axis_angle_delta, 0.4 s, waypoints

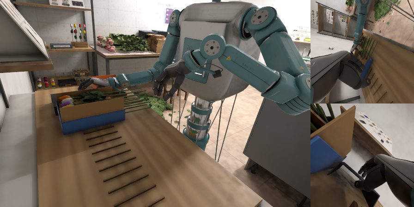R 617 -246 859, 79 4 -62, 62 3 79, 23, tips 15 28 125, 21 65 126, 4 66 125. L 434 165 992, 50 1 -87, 0 100 1, 31, tips 15 -24 124, 21 -70 125, 4 -70 125. Base. Camera 767 604 1219, -51 -74 -43, -84 54 7

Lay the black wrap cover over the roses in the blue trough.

right position: 0.2 0.0 0.1; rotation: 0.00 0.01 1.00 0.5; gripper: 0.6; thumb: 0.0 0.8 0.0; index: 0.0 -1.1 0.0; middle: 0.0 -0.9 0.0
left position: 0.0 0.0 0.0; gripper: 3.1; thumb: -0.1 0.0 0.0; index: 0.0 0.0 0.0; middle: 0.0 0.0 0.0
base: 0.0 0.1 0.0
